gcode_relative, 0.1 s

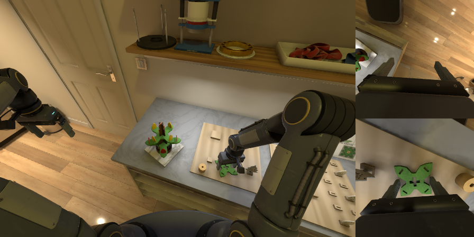R 382 -269 884, -1 -1 -100, -11 99 -1, 80. L 400 464 1163, 0 0 -100, 0 100 0, 110. Base. Camera 54 -1 1586, 70 -2 -71, -3 -100 0

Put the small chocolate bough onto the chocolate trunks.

T1 G91 G1 X0.0 Y0.0 Z0.0 A0.0 B0.0 C0.0 S76.8
